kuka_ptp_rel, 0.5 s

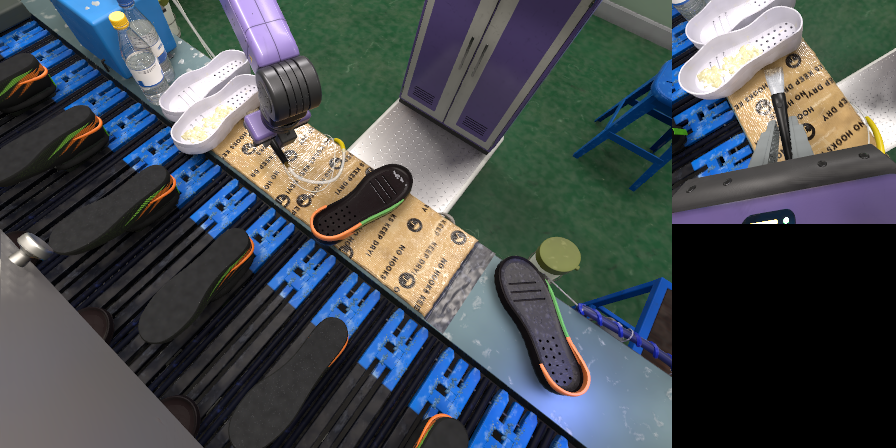R joints 54 99 -111 122 85 -94 -4, 680 -121 76, -14 -42 -89, -95 32 0, 17. Torso joints 356. Camera 982 272 684, -35 -24 -91, -63 77 4

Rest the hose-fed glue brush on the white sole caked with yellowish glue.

PTP_REL {A1 -0.04, A2 0.42, A3 0.05, A4 0.08, A5 0.37, A6 0.17, A7 -0.02}
GRIP(0.0)
SET_torso({t1 34.2})
